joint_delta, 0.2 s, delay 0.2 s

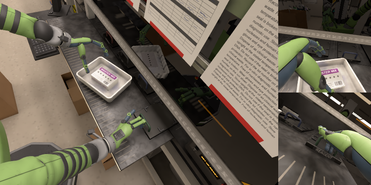R joints 4 32 -5 123 -9 -50 -14, 712 -262 1000, 60 4 -80, 79 5 61, 0, tips 73 112 91, 22 80 122, 5 82 130. L joints -54 28 -48 112 -34 -1 80, 691 83 1148, 30 -48 -82, -90 -42 -8, 117, tips 15 25 142, 23 -107 144, 6 -107 144. Torso joints 512. Camera 525 -479 1725, 36 45 -82, 85 -52 10

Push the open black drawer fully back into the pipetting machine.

R483595503339553517488500i500500500m500503500 L501499502500500501499500t500501500i500500500m500501500
